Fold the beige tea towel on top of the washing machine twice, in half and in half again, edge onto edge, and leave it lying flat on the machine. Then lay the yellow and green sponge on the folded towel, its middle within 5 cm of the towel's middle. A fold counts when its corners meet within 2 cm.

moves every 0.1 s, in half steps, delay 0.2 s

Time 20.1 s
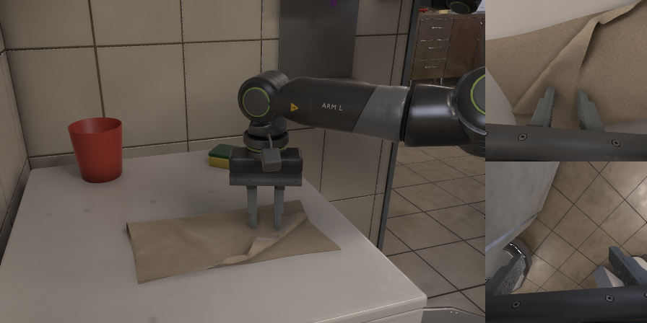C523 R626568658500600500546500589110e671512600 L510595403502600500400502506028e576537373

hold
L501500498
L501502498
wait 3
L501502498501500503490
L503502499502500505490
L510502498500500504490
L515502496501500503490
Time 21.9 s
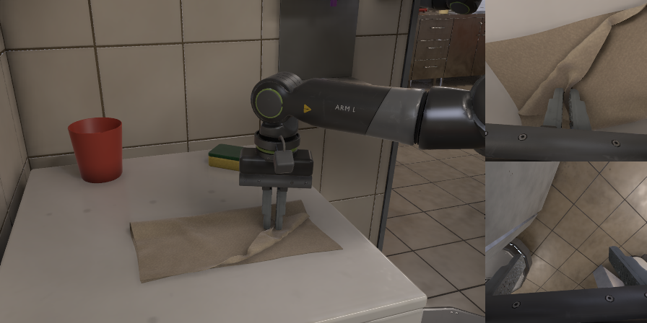C523 R626568658500600500546500589110e671512600 L513595403499600500400499506008e579537371

hold
hold
L504492497500502500500
L504480496499508502500
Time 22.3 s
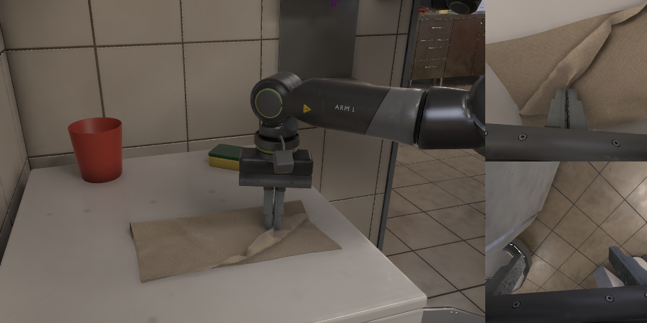C523 R626568658500600500546500589110e671512600 L513595403499600500400499506002e579537371

L508462493501522507500
L514450489503536513500
L521456484504550513500
L528468480506558514500
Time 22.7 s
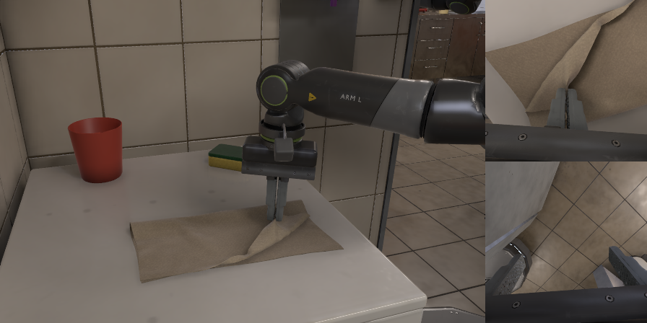C523 R626568658500600500546500589110e671512600 L514589402495600501402495518002e580535368

L529484479510560516500
L529496479513562518490
L533508479519558521500
L538520479525556522500
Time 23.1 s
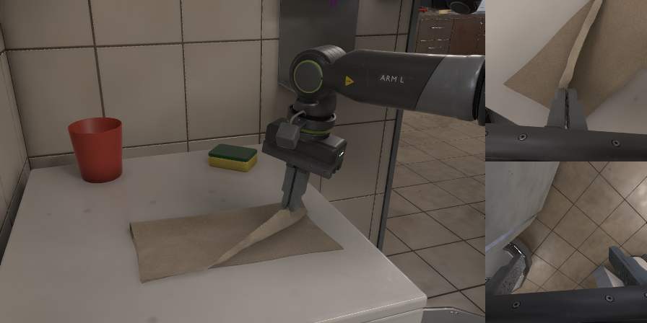C523 R626568658500600500546500589110e671512600 L520584398485598511420482558002e587524353

L534528477526552520500
L525530477525548517500
L514526480521542511500
L505520485516534508500
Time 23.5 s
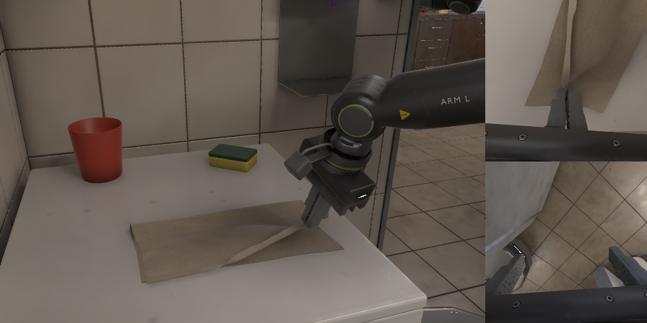C523 R626568658500600500546500589110e671512600 L527588394480591535454459579002e597512343

L502514492509524504500
L503508495505516503500
hold
hold
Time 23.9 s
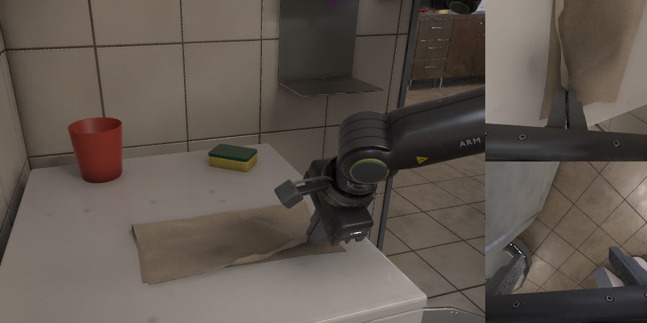C523 R626568658500600500546500589110e671512600 L528593391485586549475449582002e599513343

hold
hold
L496492500500502500500
L488482501
L484470496
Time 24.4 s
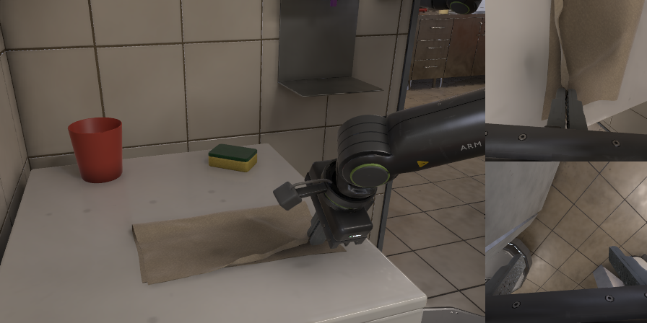C523 R626568658500600500546500589110e671512600 L528593391486586550477448582002e598514343

L484466487
L496486476
L511510470500500500500
L518524482
